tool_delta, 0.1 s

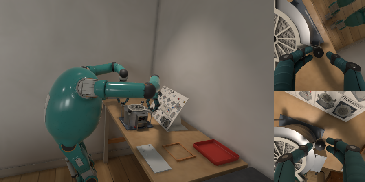R 152 458 1238, 0 100 1, 70 1 -71, 33, tips 0 -25 145, 12 25 147, -12 25 147. L -88 451 1339, 1 100 0, -99 1 17, 33, tips 0 26 146, 12 -25 147, -12 -24 146. Base. Camera 615, 2 25 97, 100 -8 0

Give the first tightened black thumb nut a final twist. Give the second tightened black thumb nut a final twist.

R500500488500500500499t500500500i500500500m500500500 L495491479500500489501t500499500i500500500m500500500
